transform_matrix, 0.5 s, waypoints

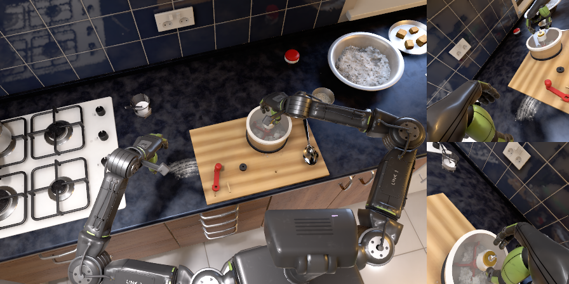R 558 -128 159, 0 0 -100, 97 24 0, 44, tips 15 17 124, 23 76 125, 6 76 125, -10 40 66, -21 39 60. L 462 283 239, 0 -5 -100, -86 51 -3, 73, tips 15 -2 125, 21 -90 125, 4 -91 125, -13 -91 121, -28 -90 109. Base. Camera -39 186 1263, 44 -7 -89, -25 -97 -4
right matrix: -0.239 0.971 0.004 0.558 0.971 0.239 0.002 -0.128 0.001 0.005 -1.000 0.159; gripper: 0.044; thumb: 0.015 0.017 0.124; index: 0.023 0.076 0.125; middle: 0.006 0.076 0.125; ring: -0.010 0.040 0.066; little: -0.021 0.039 0.060
left matrix: -0.509 -0.861 0.004 0.462 -0.860 0.508 -0.046 0.283 0.038 -0.027 -0.999 0.239; gripper: 0.073; thumb: 0.015 -0.002 0.125; index: 0.021 -0.090 0.125; middle: 0.004 -0.091 0.125; ring: -0.013 -0.091 0.121; little: -0.028 -0.090 0.109
base: 0.000 0.000 0.000

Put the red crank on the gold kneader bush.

right matrix: -0.452 0.892 0.004 0.531 0.892 0.452 0.027 -0.086 0.022 0.016 -1.000 0.196; gripper: 0.039; thumb: 0.015 0.021 0.124; index: 0.023 0.074 0.125; middle: 0.006 0.074 0.125; little: -0.021 0.040 0.059
left matrix: -0.510 -0.860 0.003 0.461 -0.859 0.509 -0.048 0.283 0.040 -0.028 -0.999 0.239; thumb: 0.015 -0.003 0.124; index: 0.021 -0.091 0.125; middle: 0.004 -0.090 0.125; little: -0.028 -0.090 0.108
